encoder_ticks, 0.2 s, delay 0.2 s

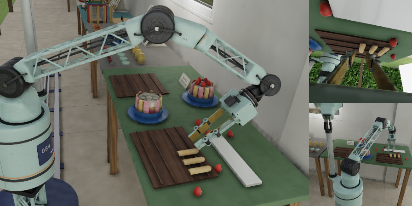R joints -7 61 58 -19 107 -24, 824 -4 73, -65 -40 -65, 54 -84 -2, 42. Torso joints 15. Base. Camera 837 -995 743, -17 86 -47, 97 23 7
1964,2739,2712,1829,3265,1778,42,15,0,0,2048

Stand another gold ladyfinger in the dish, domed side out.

1965,2754,2711,1828,3256,1795,42,15,0,0,2048
